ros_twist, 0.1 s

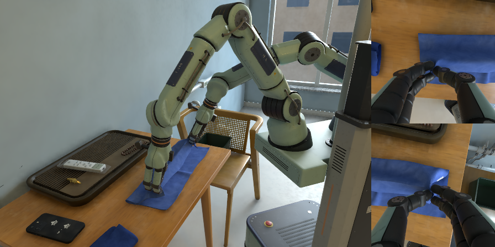R 263 525 818, 20 36 -91, 82 -57 -4, 0, tips 0 -14 176, 15 4 178, -15 5 177. L -22 756 818, 14 13 -98, 82 -58 4, 0, tips 0 11 177, 15 -7 178, -15 -8 178. Camera -782 873 1384, 87 -26 -41, -30 -95 -4

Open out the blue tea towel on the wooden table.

right_twist: {linear: {x: 0.000, y: 0.000, z: 0.000}, angular: {x: 0.00, y: 0.00, z: 0.00}}
right_gripper: {position: 0.000}
right_thumb: {thumb_x: 0.000, thumb_y: 0.000, thumb_z: 0.000}
right_index: {index_x: 0.000, index_y: 0.000, index_z: 0.000}
right_middle: {middle_x: 0.000, middle_y: 0.000, middle_z: 0.000}
left_twist: {linear: {x: 0.000, y: 0.000, z: 0.000}, angular: {x: 0.00, y: 0.00, z: 0.00}}
left_gripper: {position: 0.000}
left_thumb: {thumb_x: 0.000, thumb_y: 0.000, thumb_z: 0.000}
left_index: {index_x: 0.000, index_y: 0.000, index_z: 0.000}
left_middle: {middle_x: 0.000, middle_y: 0.000, middle_z: 0.000}
